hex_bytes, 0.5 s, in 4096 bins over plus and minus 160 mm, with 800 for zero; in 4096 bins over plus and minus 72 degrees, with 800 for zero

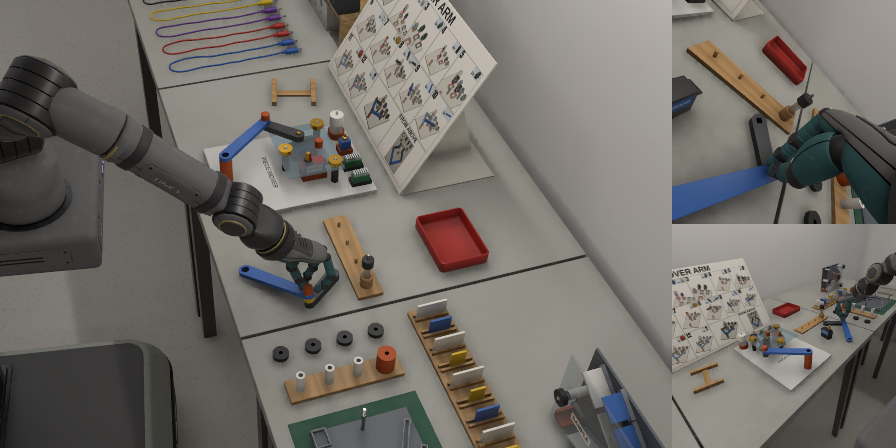R -5 1093 960, 0 100 0, 99 0 16, 1, tips 11 31 104, 17 36 103, 2 54 107. Camera 1134, 3 71 71, 100 -4 0

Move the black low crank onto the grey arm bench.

8008008008008008008B280575E8017FA8E280580E85B7F0
